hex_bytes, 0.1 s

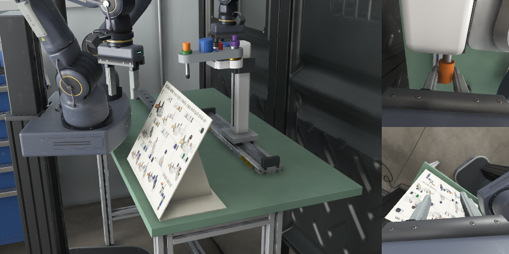R -178 331 1169, 0 100 0, -86 0 51, 60. L 122 355 1673, -2 100 1, -94 -1 -33, 28. Base. Camera 664, -1 34 94, 100 2 0

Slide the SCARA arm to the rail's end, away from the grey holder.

80080080080080080075190D802801800800800DAD800800800
